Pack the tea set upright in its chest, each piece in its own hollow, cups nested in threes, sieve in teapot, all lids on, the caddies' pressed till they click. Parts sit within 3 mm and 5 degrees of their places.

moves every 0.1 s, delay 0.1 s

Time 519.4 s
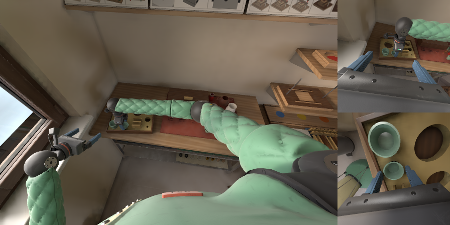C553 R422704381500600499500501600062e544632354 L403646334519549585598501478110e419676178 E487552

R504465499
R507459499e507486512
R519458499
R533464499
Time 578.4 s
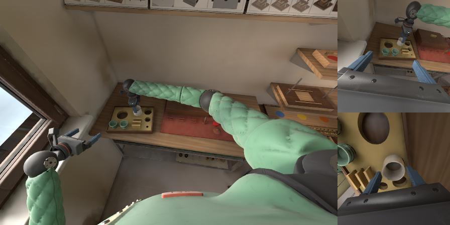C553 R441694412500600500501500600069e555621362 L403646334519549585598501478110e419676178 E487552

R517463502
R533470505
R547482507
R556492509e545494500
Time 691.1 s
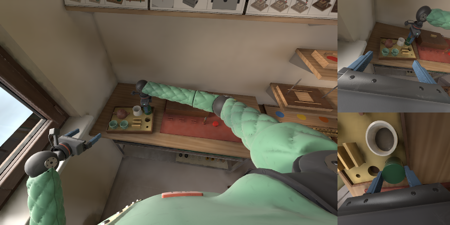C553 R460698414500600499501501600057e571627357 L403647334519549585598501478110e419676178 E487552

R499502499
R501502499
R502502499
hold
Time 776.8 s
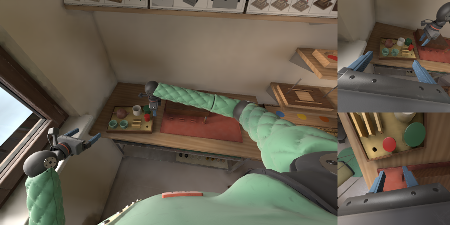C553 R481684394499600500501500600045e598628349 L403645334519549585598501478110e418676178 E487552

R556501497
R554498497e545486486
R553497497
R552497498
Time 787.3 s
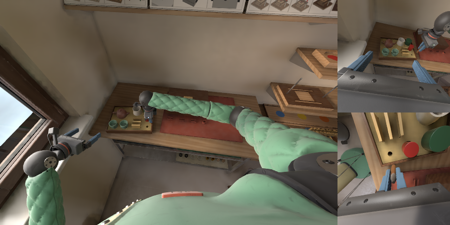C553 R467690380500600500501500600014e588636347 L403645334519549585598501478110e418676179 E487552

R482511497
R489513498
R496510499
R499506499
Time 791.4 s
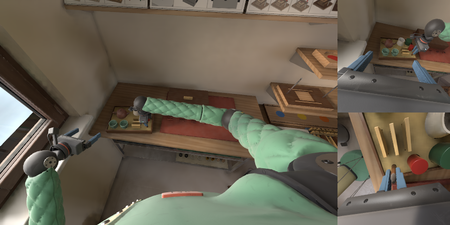C553 R462699379500600500500500600014e583639346 L403645334519549585598501478110e418676179 E487552

R501501499
R501503499
R501504499
R501504499
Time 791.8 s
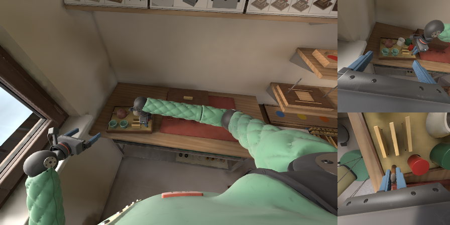C553 R462700379500600500500500600014e583639345 L403645334519549585598501478110e418676179 E487552

R501504499
R501504499
R501504498
R501503498
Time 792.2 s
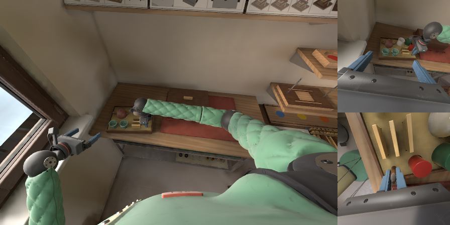C553 R462703379500600500500500600014e582640345 L403645334519549585598501478110e418676179 E487552

R501499499
R501497499
hold
hold
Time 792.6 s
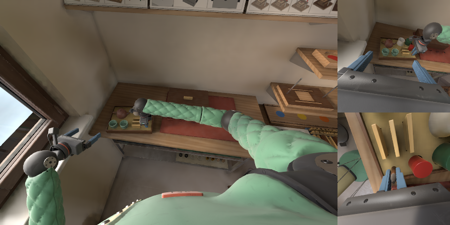C553 R462703379500600500500500600014e583640345 L403645334519549585598501478110e418676179 E487552

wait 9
R500499499
R500500499
R500501499
R501501500
R501501500
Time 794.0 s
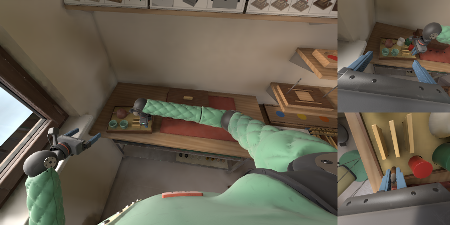C553 R462703379500600500500500600014e582640345 L403645334519549585598501478110e418676179 E487552

R501501499
R501501499
R501501499
hold
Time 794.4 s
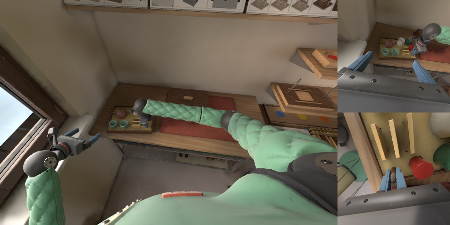C553 R462704379500600500500500600014e582641344 L403645334519549585598501478110e418676179 E487552

R501499499
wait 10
R501499499500500500520
hold
hold
hold
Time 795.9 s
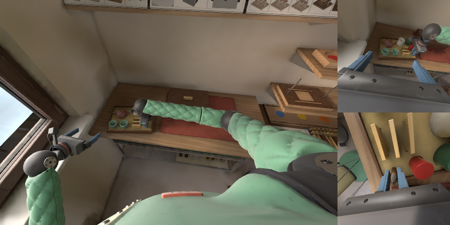C553 R462704379500600500500500600034e582641344 L403645334519549585598501478110e418676179 E487552

hold
R501498500
hold
hold
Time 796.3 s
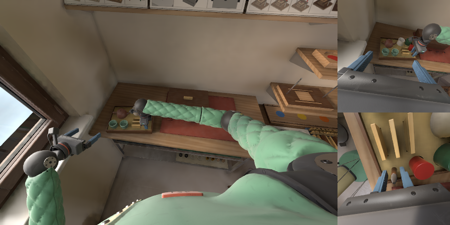C553 R462704379500600500500500600034e582640344 L403645334519549585598501478110e418676179 E487552

hold
R501496499
R501492499
R501484499
R501477499
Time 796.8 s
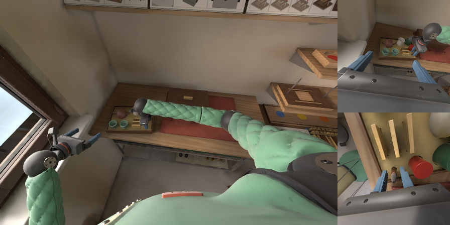C553 R462702379500600500500500600034e583640345 L403645334519549585598501478110e418676179 E487552

R501469499
R502464499
R506460502
R512460507
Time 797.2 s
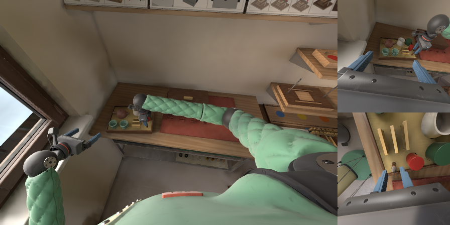C553 R462690379500600500500500600034e584636348 L403645334519549585598501478110e418676179 E487552

R523468515
R531479521500501500500
R537488526
R537495524500502500500
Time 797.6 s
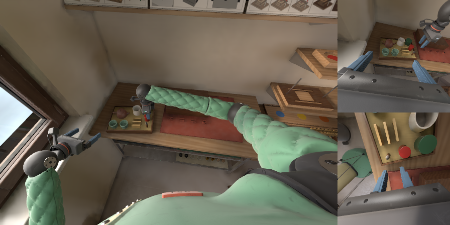C553 R472679386500600500501500600034e593630350 L403645334519549585598501478110e418676179 E487552

R539498525
R537499525500502500500
R538499527500502500500
R538499527500502500500
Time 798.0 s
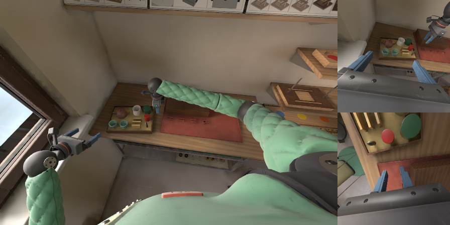C553 R485678395500600500503500600034e602627349 L403645334519549585598501478110e418676178 E487552

R538499527500502500500
R538498526500502500500e520487500
R537497526500502500500
R536498526500502500500
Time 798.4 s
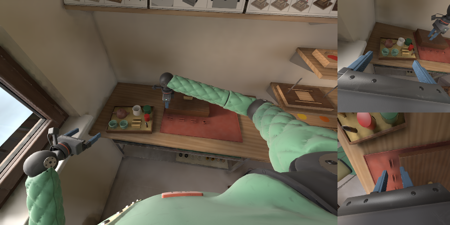C553 R502678408500600500507500600034e614621347 L403645334519549585598501478110e418676178 E487552

R536498526500502500500
R537499527
R536498526501502500500
R536499526
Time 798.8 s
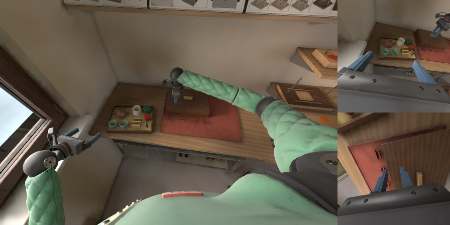C553 R515678417500600499509501600034e619618346 L403645334519549585598501478110e417676178 E487552

R536499526500502500500
R535500526
R532502523
R528506519
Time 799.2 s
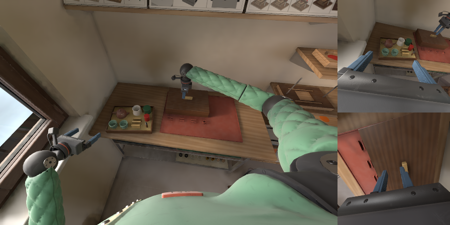C553 R532679430499600499511501599034e625614345 L403645334519549585598501478110e417676178 E487552

R519512513
R510516506
R504514502
R501508500
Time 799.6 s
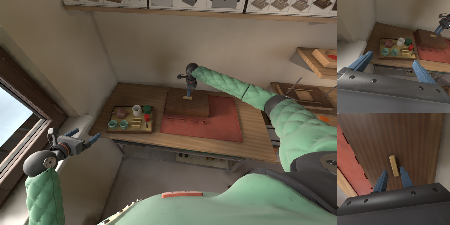C553 R539684435499600499511501599034e625615344 L402645334519549585598501478110e417676178 E487552

hold
R499500499
hold
hold
hold
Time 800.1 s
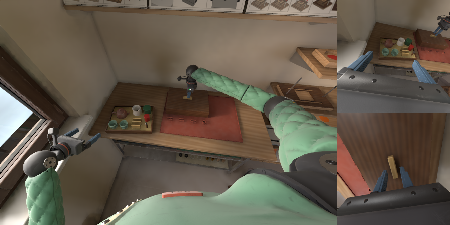C553 R539686435499600500511500599034e625616344 L403645334519549585598501478110e417676178 E487552

hold
R498498498
hold
R498498498
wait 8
R499500499
R499503499
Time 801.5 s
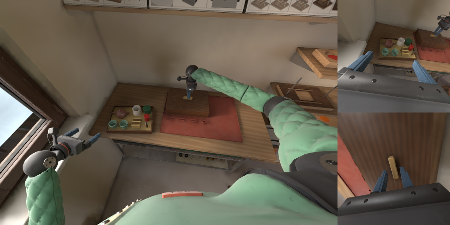C553 R539686435499600500511500599034e625616344 L403645334519549585598501478110e417676178 E487552

R499507499
R499510499
R499512498e493503502
R499511498
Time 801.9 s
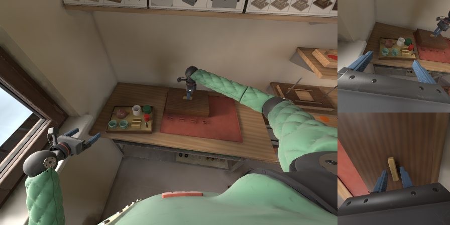C553 R539689435499600500511500599034e624617344 L403645334519549585598501478110e417676178 E487552

R500508499
R500505499
hold
R499499499
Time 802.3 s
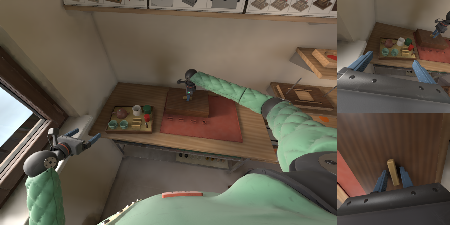C553 R539694435499600500511500599034e623618343 L403645334519549585598501478110e417676178 E487552

hold
hold
R500498499500500499466
hold
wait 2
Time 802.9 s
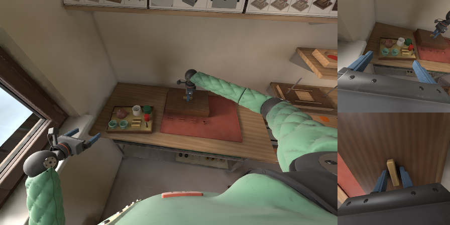C553 R539694435500600500511500599034e623618344 L403645334519549585598501478110e417676178 E487552

hold
hold
hold
hold
R499498499
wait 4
R499497499
R499495499
R499493499
R499491499
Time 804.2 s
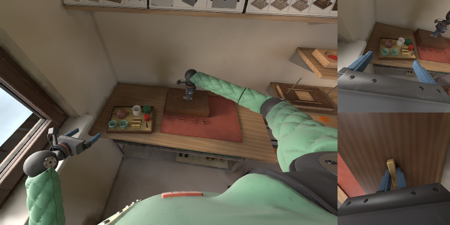C553 R539694435500600500511500599016e623618344 L403645334519549585598501478110e417676178 E487552

R500489498
R500489498
R500487499
R499488499
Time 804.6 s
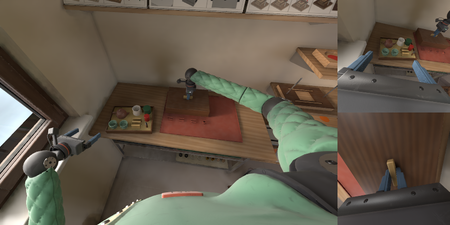C553 R539691435500600500511500599016e624617343 L403645334519549585598501478110e417676178 E487552

R499490499
R499493499
hold
hold
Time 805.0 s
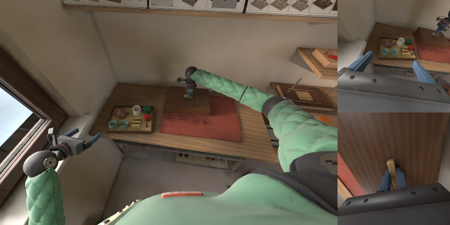C553 R539689435500600499511501599016e624616344 L403645334519549585598501478110e417676178 E487552

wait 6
R499495499
R500492499
R500489499
R499486498
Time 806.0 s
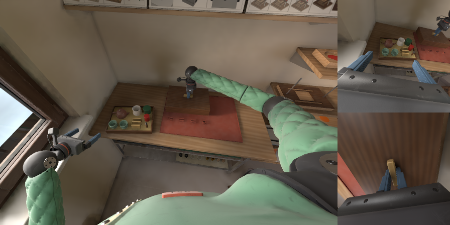C553 R539688435500600499511500599016e624616344 L403645334519549585598501478110e417676178 E487552

R498482498
R499477499
R498474500
R496472499
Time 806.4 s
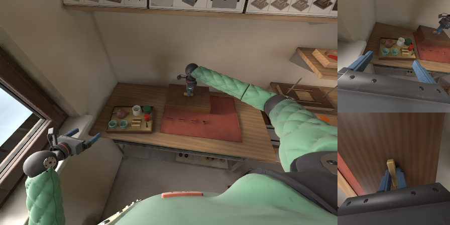C553 R539682435500600500511500599016e625614344 L403645334519549585598501478110e417676178 E487552

R490472496
R483474493
R475480491
R472488489501499501500
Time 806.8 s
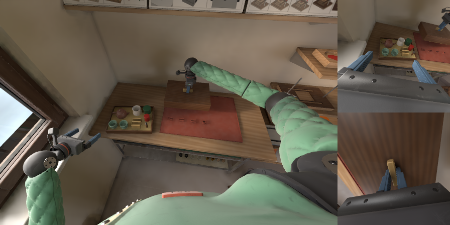C553 R534671433500600500511500599016e624611347 L402645334519549585598501478110e417676178 E487552

R470494488
R469497487500498500500e481504509
R470497488
R470497488
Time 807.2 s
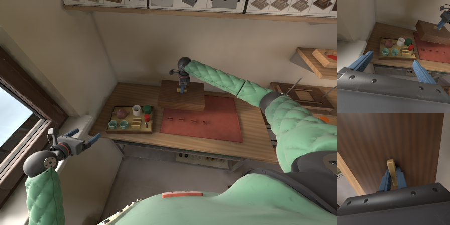C553 R522670429500600500510500600016e618613350 L403645334519549585598501478110e418676178 E487552

R469496488500499501500
R470496487
R470497488500498500500
R470498488
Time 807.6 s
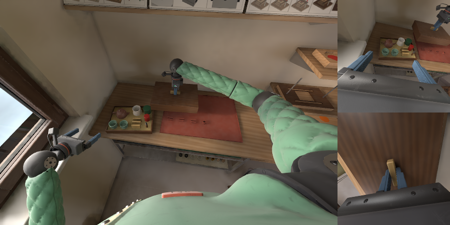C553 R512670425499600500509500600016e613615351 L403645334519549585598501478110e418676178 E487552

R470497489
R471496488500499500500
R470496487
R471496488501498500500
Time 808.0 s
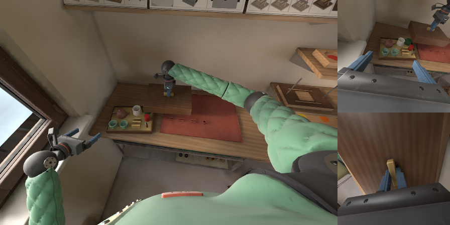C553 R499670421500600500507500600016e605618353 L403645334519549585598501478110e418676178 E487552

R469496488
R470496488
R469496487500499501500
R471497488e476502507
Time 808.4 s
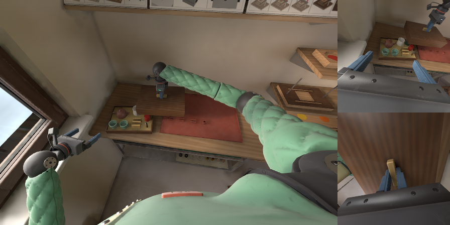C553 R486670416500600500506500600016e595621356 L403645334519549585598501478110e418676178 E487552

R471497488500498500500
R471497489
R471497489
R470497490500499501500
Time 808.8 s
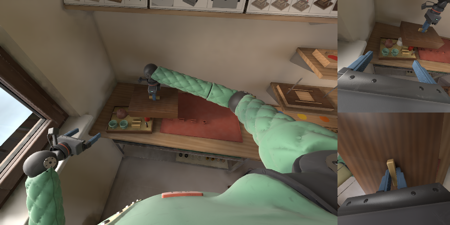C553 R474669412500600500504500600016e586621358 L403645334519549585598501478110e418676178 E487552

R471497489
R472497489500499500500
R472497489500499500500
R470497488
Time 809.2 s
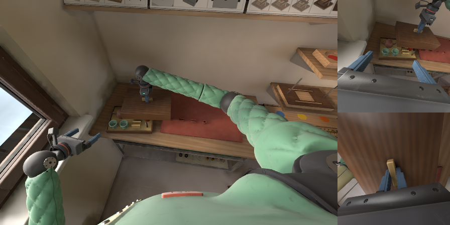C553 R463670408500600500503500600016e579623359 L403645334519549585598501478110e418676178 E487552

R471497488500499500500
R472497489500498500500
R471497489
R472497489
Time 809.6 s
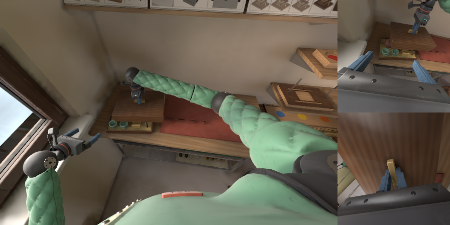C553 R451670404500600500501500600016e568624360 L403645334519549585598501478110e419676178 E487552

R472497489
R475497490
R478497491
R482497492
